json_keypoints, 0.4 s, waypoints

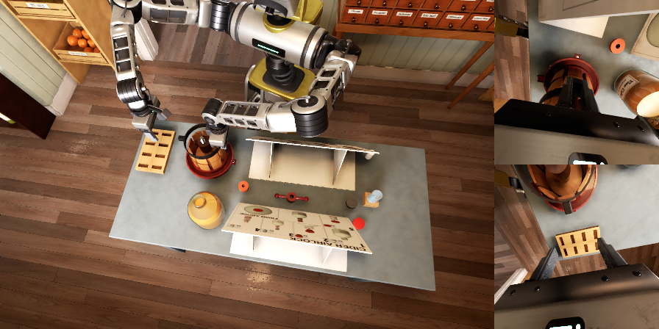R 473 -243 1083, 0 1 -100, 93 36 0, 76. L 389 -32 1013, 0 1 -100, 94 35 0, 16. Base. Camera 717 320 1922, -30 -24 -92, -50 87 -7
{"right": {"points": [473.3, -244.2, 1203.3, 428.1, -260.6, 1083.4, 517.5, -226.3, 1083.2]}, "left": {"points": [388.7, -32.3, 1133.1, 405.4, -25.3, 1013.2, 372.1, -37.8, 1013.1]}, "base": [0.0, 0.0, 0.000]}

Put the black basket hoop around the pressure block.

{"right": {"points": [473.0, -244.2, 1203.4, 427.8, -260.6, 1083.5, 517.3, -226.3, 1083.3]}, "left": {"points": [389.0, -32.3, 1130.0, 398.9, -28.9, 1010.0, 380.1, -35.9, 1009.9]}, "base": [0.0, 0.1, 0.000]}
